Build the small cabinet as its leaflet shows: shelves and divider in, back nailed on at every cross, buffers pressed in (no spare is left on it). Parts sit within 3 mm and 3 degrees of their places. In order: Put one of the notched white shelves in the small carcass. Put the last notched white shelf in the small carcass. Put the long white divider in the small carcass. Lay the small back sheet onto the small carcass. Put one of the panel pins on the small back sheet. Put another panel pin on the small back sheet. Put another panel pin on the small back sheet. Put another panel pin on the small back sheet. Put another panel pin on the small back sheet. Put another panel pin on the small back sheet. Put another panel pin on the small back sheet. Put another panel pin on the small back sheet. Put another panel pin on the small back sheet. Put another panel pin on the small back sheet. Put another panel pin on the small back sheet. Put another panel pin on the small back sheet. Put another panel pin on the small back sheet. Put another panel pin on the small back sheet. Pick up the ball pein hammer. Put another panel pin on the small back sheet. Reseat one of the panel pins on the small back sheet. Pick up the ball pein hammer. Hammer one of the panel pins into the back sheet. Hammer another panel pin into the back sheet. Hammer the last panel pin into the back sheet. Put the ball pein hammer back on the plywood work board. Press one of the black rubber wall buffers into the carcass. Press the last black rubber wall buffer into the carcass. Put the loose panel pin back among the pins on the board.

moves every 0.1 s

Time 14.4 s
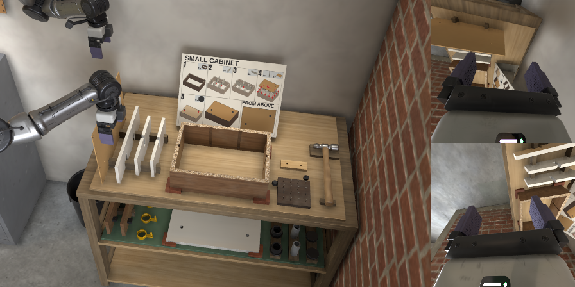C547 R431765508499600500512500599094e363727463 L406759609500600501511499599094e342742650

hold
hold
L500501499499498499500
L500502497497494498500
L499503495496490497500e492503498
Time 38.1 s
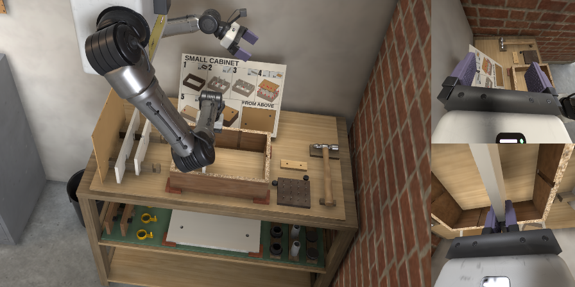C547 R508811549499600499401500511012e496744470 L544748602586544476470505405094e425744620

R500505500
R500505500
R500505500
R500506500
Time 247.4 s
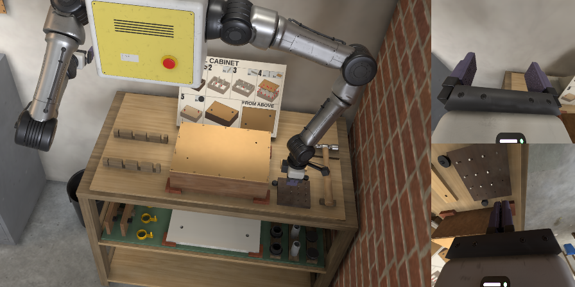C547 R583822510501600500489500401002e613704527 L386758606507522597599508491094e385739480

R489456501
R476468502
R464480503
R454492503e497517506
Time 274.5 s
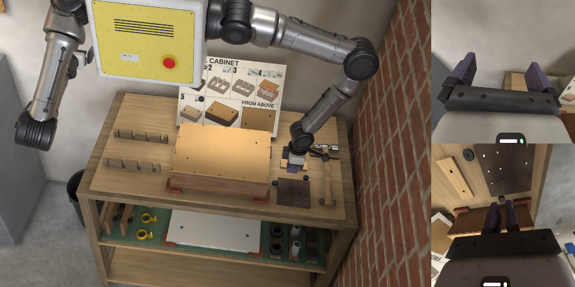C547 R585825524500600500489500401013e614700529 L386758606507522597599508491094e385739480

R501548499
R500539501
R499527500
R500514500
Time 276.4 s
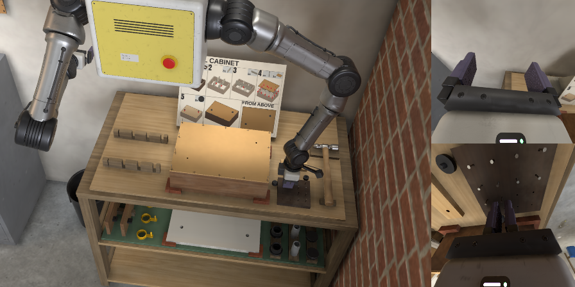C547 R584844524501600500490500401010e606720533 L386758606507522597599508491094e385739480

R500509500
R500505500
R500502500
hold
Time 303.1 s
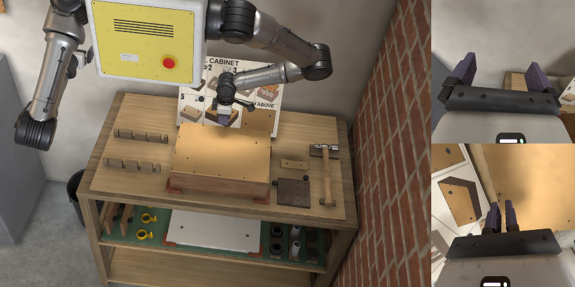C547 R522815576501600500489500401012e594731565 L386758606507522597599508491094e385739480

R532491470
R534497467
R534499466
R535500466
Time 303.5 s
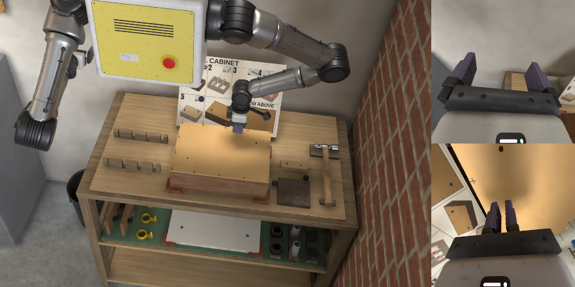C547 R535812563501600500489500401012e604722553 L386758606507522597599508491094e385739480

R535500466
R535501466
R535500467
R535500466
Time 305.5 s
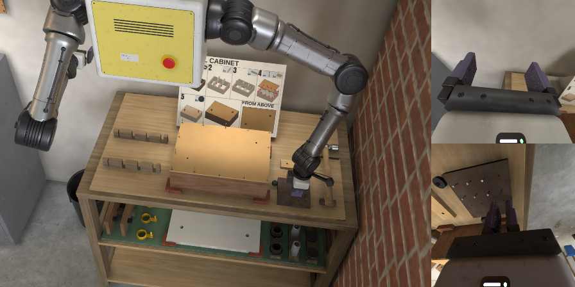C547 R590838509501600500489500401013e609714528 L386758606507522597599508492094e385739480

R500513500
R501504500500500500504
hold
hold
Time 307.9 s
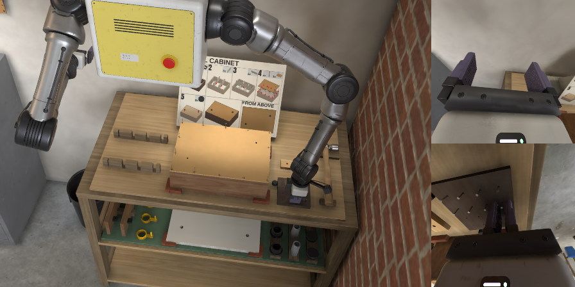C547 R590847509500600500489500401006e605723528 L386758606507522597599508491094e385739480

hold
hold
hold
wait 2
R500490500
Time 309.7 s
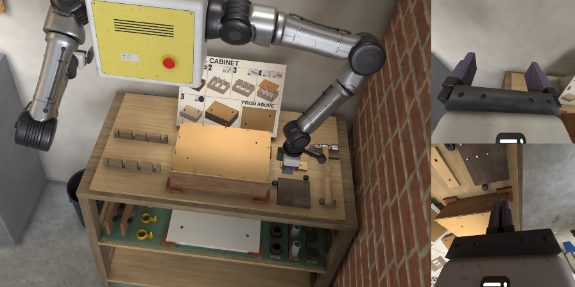C547 R574809511501600500489500401002e615693525 L386758606507522597599508491094e385739480

R452500504
R452500505
R452501503
R452501503
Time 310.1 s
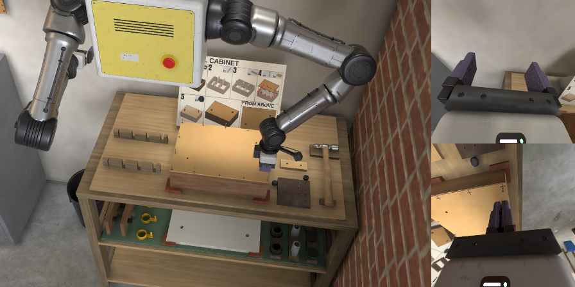C547 R555809513501600500489500401002e612706528 L386758606507522597599508492094e385739480

R453500504
R453500504
R453500504e479543509
R452500504
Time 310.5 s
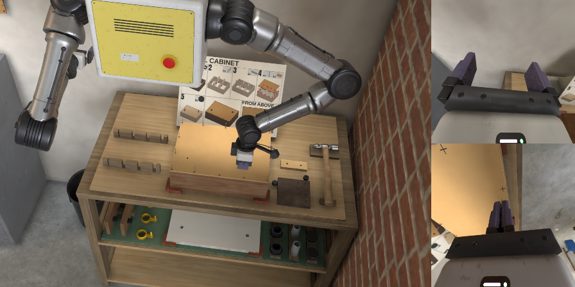C547 R536809514501600500489500401002e605723531 L386758606507522597599508492094e385739480

R453502505
R456509504
R460517503
R474520502
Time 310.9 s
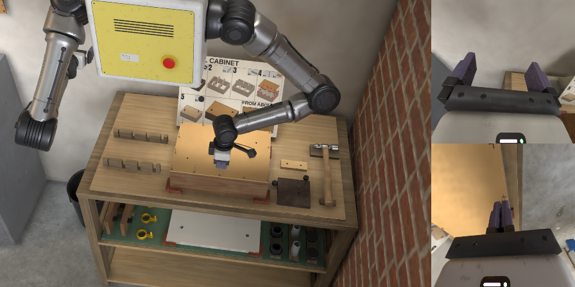C547 R518813516501600500489500401002e593740534 L386758606507522597599508492094e385739480

R489519501e486515506
R500512501
R500505501
hold
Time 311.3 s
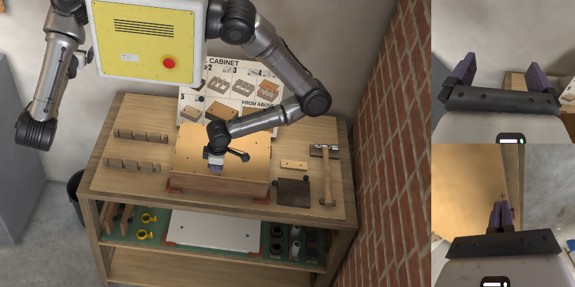C547 R515818517501600500489500401002e590744535 L386758606507522597599508491094e385739480

hold
hold
R501502499
R501504498
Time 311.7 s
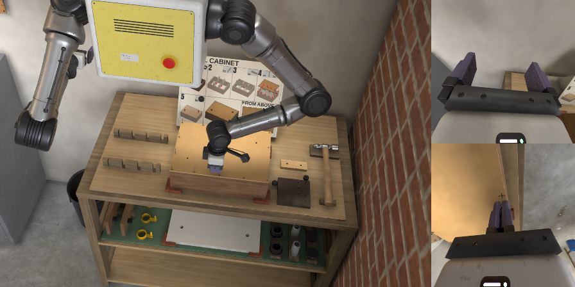C547 R515819516501600500489500401002e590744535 L386758606507522597599508491094e385739480

R500505499
R500504500
hold
hold
hold
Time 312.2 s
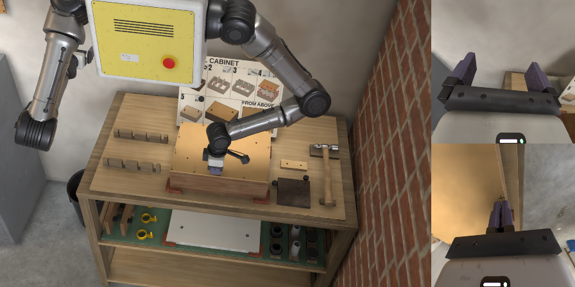C547 R515820516501600500489500401002e589744535 L386758606507522597599508491094e385739480

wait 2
R500501500
R500503500
R500503500
R500503500
hold
R501504501
hold
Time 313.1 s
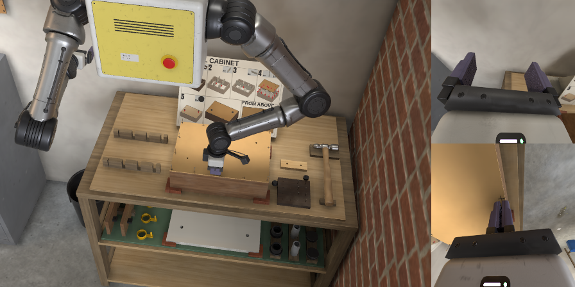C547 R515820516501600500489500401002e589745535 L386758606507522597599508491094e385739480

hold
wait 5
R501505500
hold
R501506500
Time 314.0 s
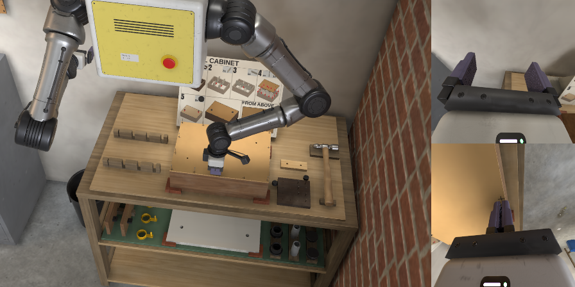C547 R515820516501600500489500401002e589744535 L386758606507522597599508491094e385739480

hold
R500507501
R500508501
hold
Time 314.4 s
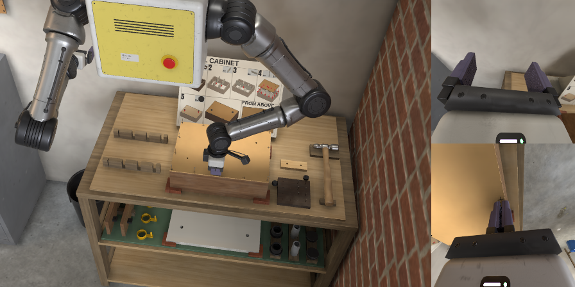C547 R515821516501600500489500401002e589745535 L386758606507522597599508491094e385739480

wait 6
R499505501
R499504501
R499502501
R499501501
hold
hold
hold
hold
R499501501500500500514
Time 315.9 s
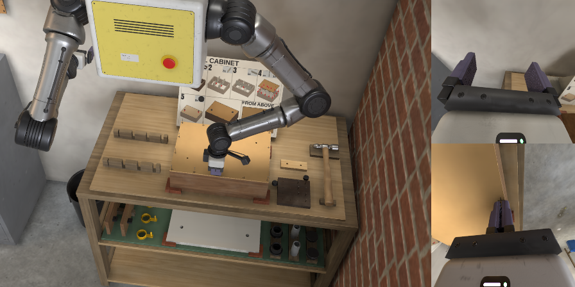C547 R515821516501600500489500401002e589745535 L386758606507522597599508491094e385739480

R499501501500500500510
hold
hold
hold
hold
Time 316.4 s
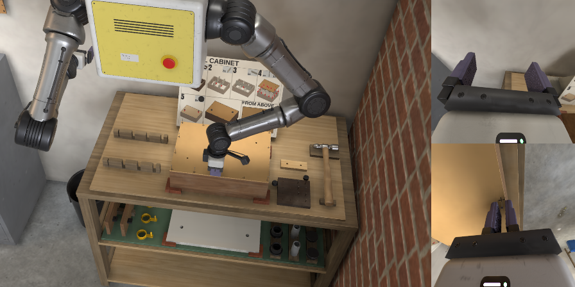C547 R515821516501600500489500401012e589745535 L386758606507522597599508491094e385739480

hold
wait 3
R500490500
R502480500
R515477500
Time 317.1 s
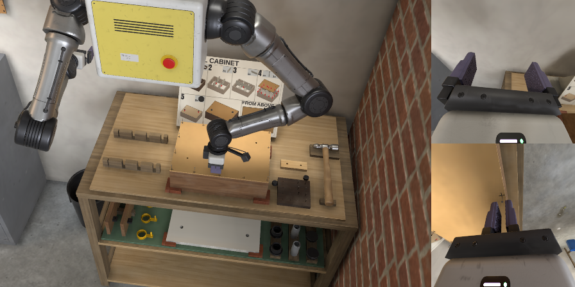C547 R516816516501600500489500401012e590743535 L386758606507522597599508491094e385739480

R531483501
R543491501
R547497500e529459498
R548500499
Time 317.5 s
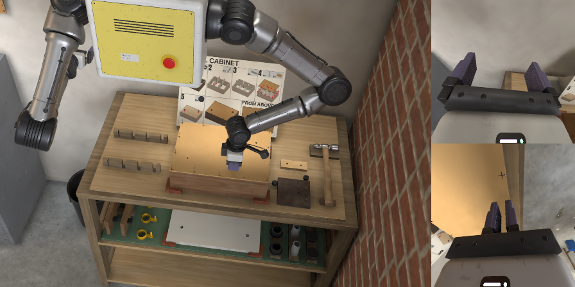C547 R530813516501600500489500401012e601729533 L386758606507522597599508491094e385739480

R548500501
R548499500
R548500500
R548500500
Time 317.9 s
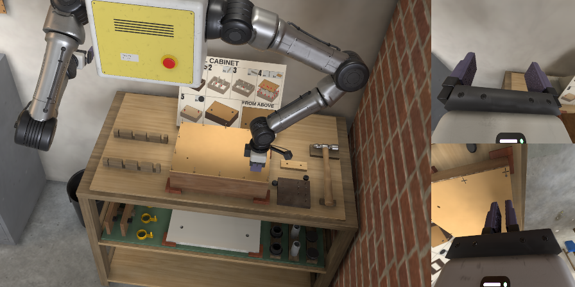C547 R552813516501600500489500401012e610712530 L386758606507522597599508491094e385739480

R548500501
R549500501
R550501501500500500504
R549500501
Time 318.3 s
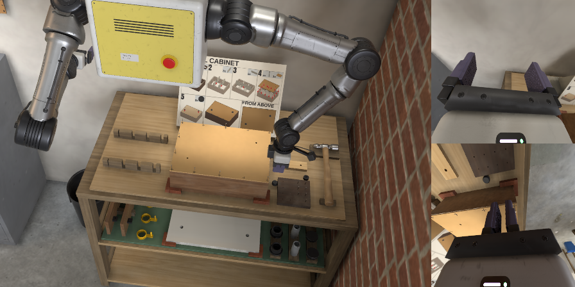C547 R572813516501600500489500401012e614698527 L386758606507522597599508491094e385739480

R548501500
R544506500
R537515500500500500497
R524528501
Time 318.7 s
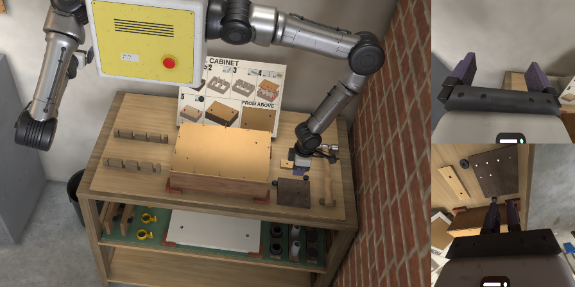C547 R589817516501600500489500401016e615693526 L386758606507522597599508491094e385739480

R512540501e494535511
R503547501
R500547501
R500537499
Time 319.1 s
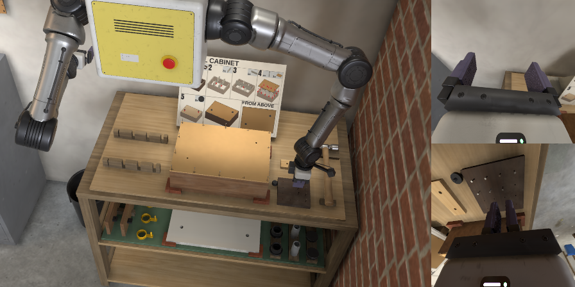C547 R591833516500600500489500401013e611709530 L386758606507522597599508491094e385739480

R500526499
R501513499
hold
hold
hold
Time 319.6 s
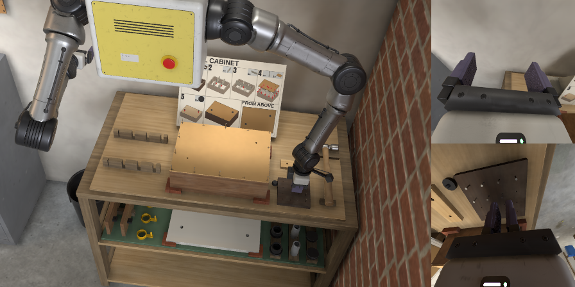C547 R591840516501600500489500401013e609715530 L386758606507522597599508491094e385739480

hold
R499505500
R499509500500500500497
R499513500500500500507
R500514500
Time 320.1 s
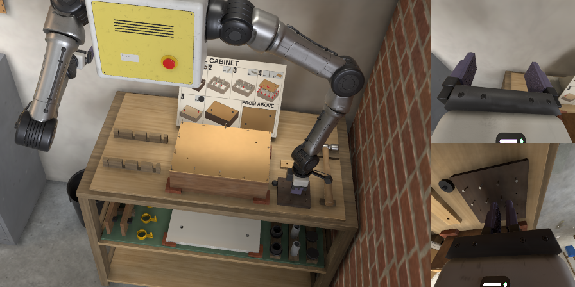C547 R591843516501600500489500401013e608718530 L386758606507522597599508491094e385739480

R499513500
R499509500
R500505500
R501502500
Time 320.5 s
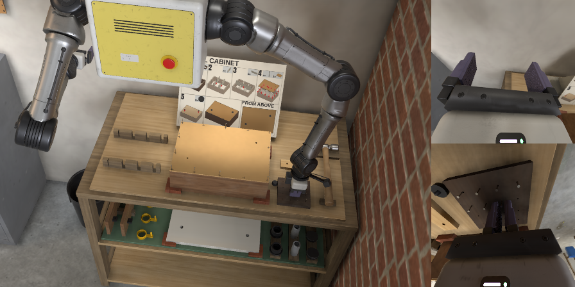C547 R591847516501600500489500401010e606722530 L386758606507522597599508491094e385739480

R500501500
hold
R500500500500500500490
R500500500
hold
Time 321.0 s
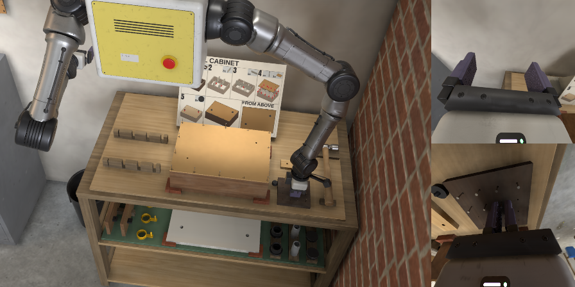C547 R591847516501600500489500401006e606722530 L386758606507522597599508491094e385739480

hold
hold
hold
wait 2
R500490500
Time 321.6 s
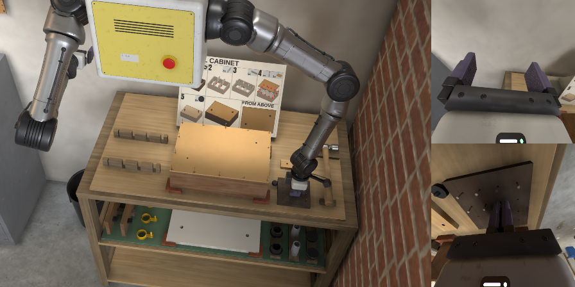C547 R591847516501600500489500401002e606722530 L386758606507522597599508491094e385739480

R500478500
R501464500
R501457500
R500454501
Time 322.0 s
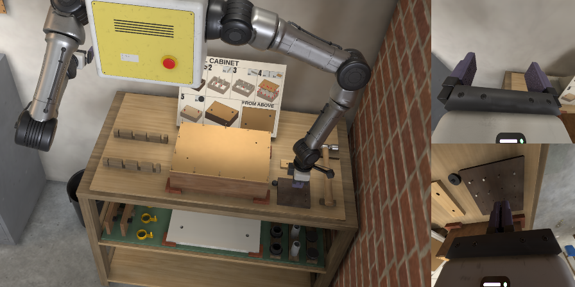C547 R591832516501600499489500401002e611710530 L386758606507522597599508491094e385739480

R499454501
R498454502
R496456506
R489465515
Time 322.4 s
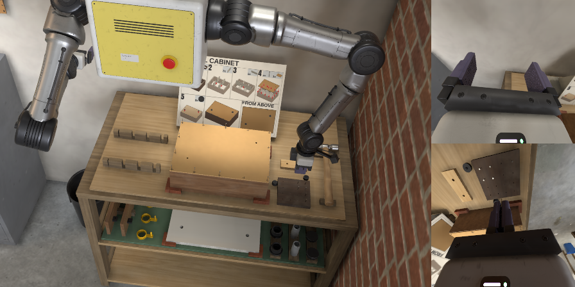C547 R590814518501600499489500401002e615692526 L386758606507522597599508491094e385739480

R481477524
R473489532
R470496535
R469500537
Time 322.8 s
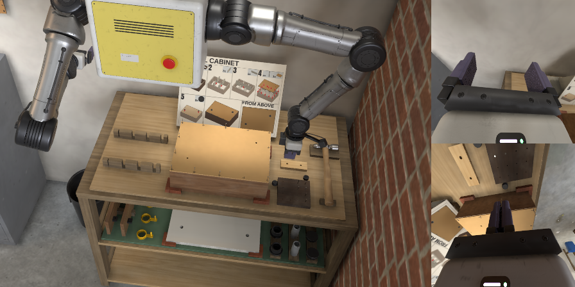C547 R579809531501600499489499401002e616689526 L386758606507522597599508491094e385739480

R470501536
R470500537e498518517
R470500538
R471500538
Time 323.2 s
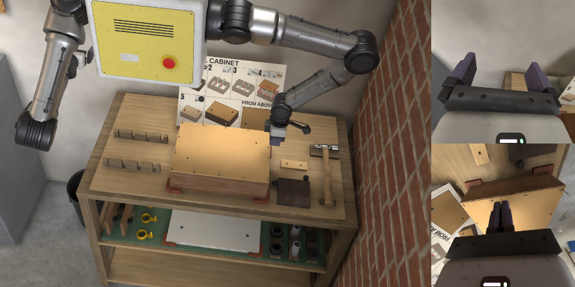C547 R567810546501600500489500401002e615697533 L386758606507522597599508492094e385739480

R471500535
R470500535
R469500536
R469500537
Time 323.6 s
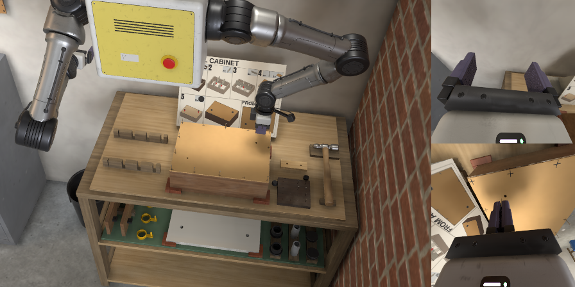C547 R555809561501600499489500401002e612706542 L386758606507522597599508492094e385739480

R470501536
R472508535
R475516531
R483520520
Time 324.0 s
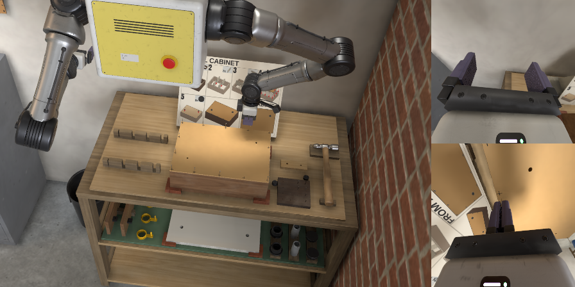C547 R544814574501600499489500401002e607716553 L386758606507522597599508492094e385739480

R493519508
R500512501
hold
hold
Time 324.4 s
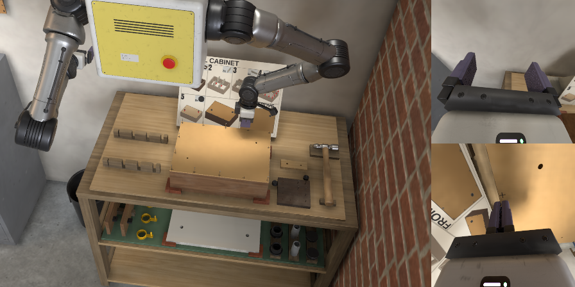C547 R543818575501600500489500401002e604720556 L386758606507522597599508491094e385739480

R500500500
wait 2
R500503499
R500505498e498501503
R500505498
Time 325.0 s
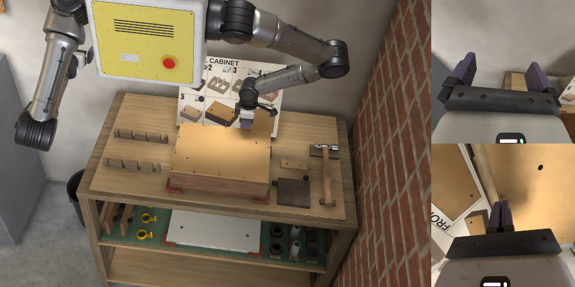C547 R543819575501600499489500401002e604721556 L386758606507522597599508491094e385739480

R500504500
hold
hold
R500500500
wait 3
R500501500
R500502500
R500503499
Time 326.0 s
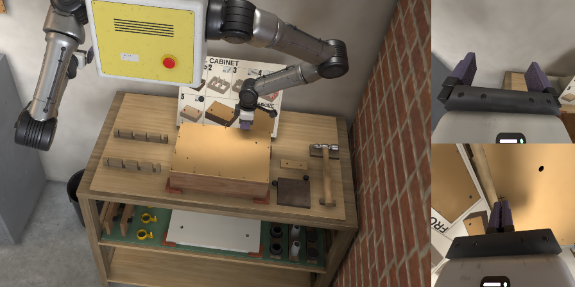C547 R543820575501600500489500401002e603721557 L386758606507522597599508491094e385739480

hold
R500504499
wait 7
R500504498
R500505498
hold
R500506498
R500507498
R501508497
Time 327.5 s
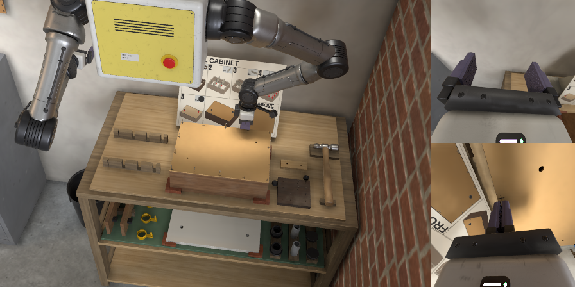C547 R543820575501600500489500401002e603721557 L386758606507522597599508491094e385738480

hold
hold
hold
hold
hold
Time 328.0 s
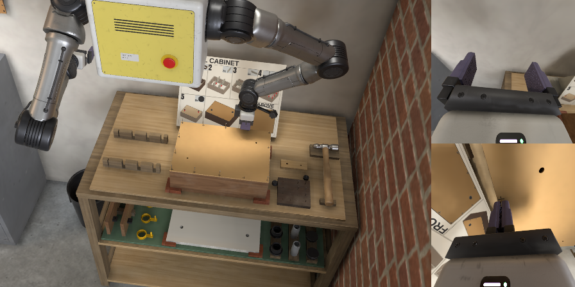C547 R544821575501600500489500401002e603722556 L386758606507522597599508491094e385739480

hold
hold
R499505498
R499504499
R499503499
R499502500
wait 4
R499502499500500501515
R499502499500500501510
hold
hold
hold
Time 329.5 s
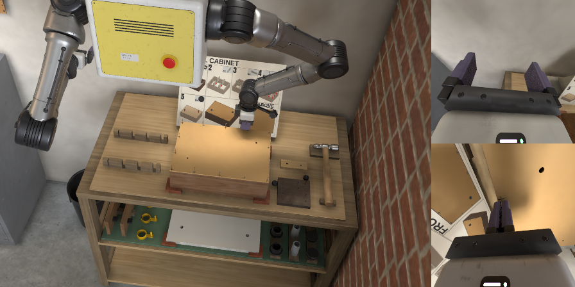C547 R544821575501600500489500401002e603721556 L386758606507522597599508491094e385739480

hold
hold
hold
hold
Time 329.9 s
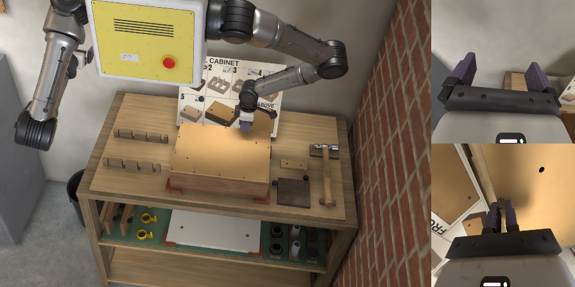C547 R543821575501600500489500401012e603722556 L386758606507522597599508491094e385739480

hold
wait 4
R500489500
R502478498
R513477488
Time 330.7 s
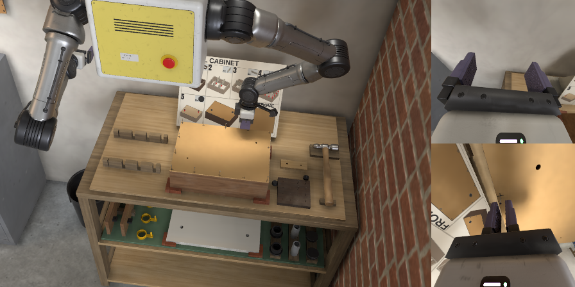C547 R543818574500600500489500401012e605719555 L386758606507522597599508491094e385739480

R524484476
R532492466
R534497464
R535500464
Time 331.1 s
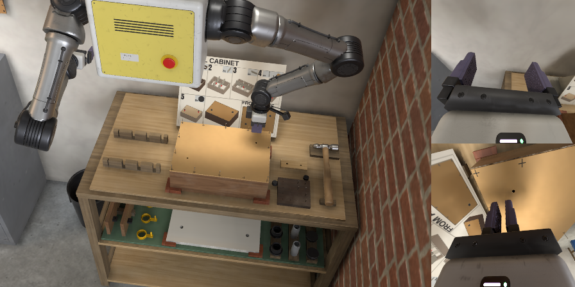C547 R555812562501600500489500401012e611709544 L386758606507522597599508491094e385738480

R534501464
R535500464
R535500464
R535499464
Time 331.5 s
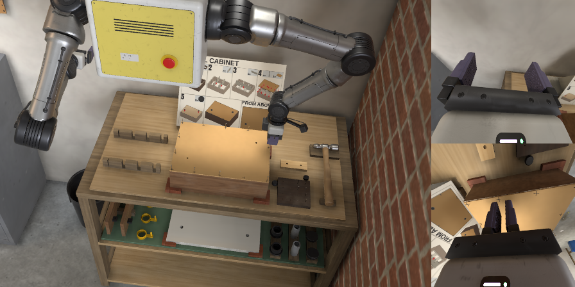C547 R567812549500600500489500401012e614699534 L386758606507522597599508491094e385738480

R534500463500500500504
R534500463
R533501464
R532505466
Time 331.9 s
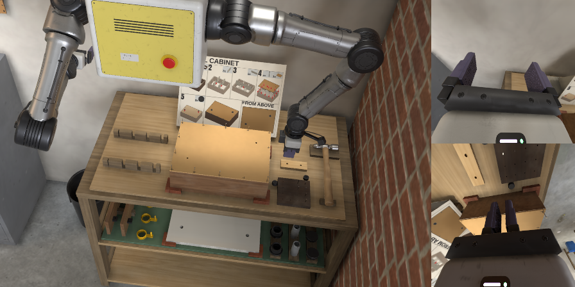C547 R583812532500600500489500401012e615691528 L386758606507522597599508491094e385738480

R529512470500500500504
R520527479500500500497
R510541489
R502549497e490546513
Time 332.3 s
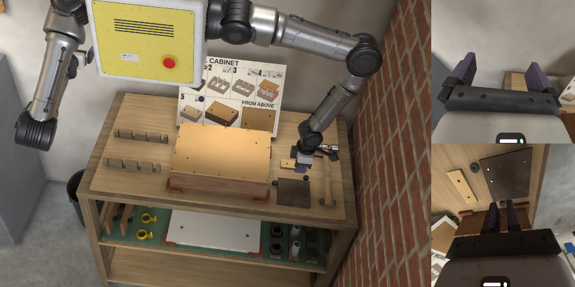C547 R592822523500600500489500401016e614698528 L386758606507522597599508491094e385739480

R500548500500500499508
R500539501
R500527499
R500514499
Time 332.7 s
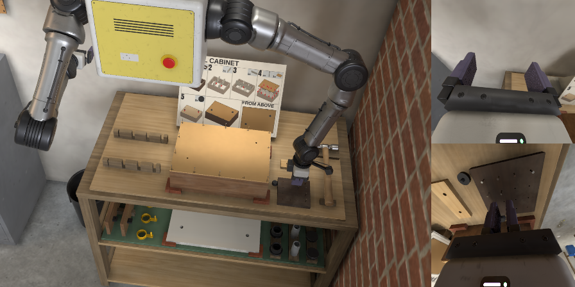C547 R591838523501600500489500401014e610713531 L386758606507522597599508492094e385738480

hold
hold
hold
hold
R501505501500500500503
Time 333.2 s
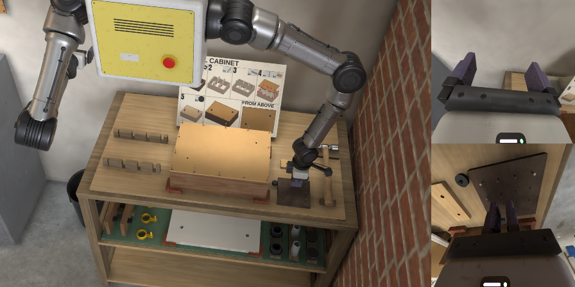C547 R591840523501600500489500401014e609714532 L386758606507522597599508491094e385738480

R501510501500500500496
R500514501
R500515500
R500512500
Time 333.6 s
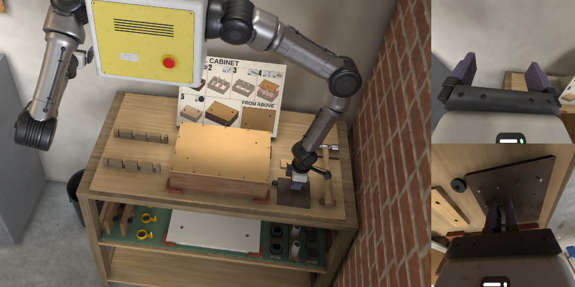C547 R592846523501600500489500401010e607719532 L386758606507522597599508491094e385738480

R500508500
R500504501
R500502501
R500501500
